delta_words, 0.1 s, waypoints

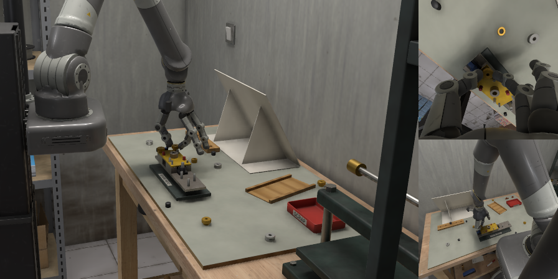R -94 598 1744, 0 100 1, 93 0 -36, 19, tips 0 -23 175, 30 95 176, 0 19 177, -30 99 175. Base. Camera 707, 1 32 95, 100 -3 0

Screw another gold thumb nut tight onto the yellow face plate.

R left 1 open 5t500497500i500500500m500502500r500500500 B500500500
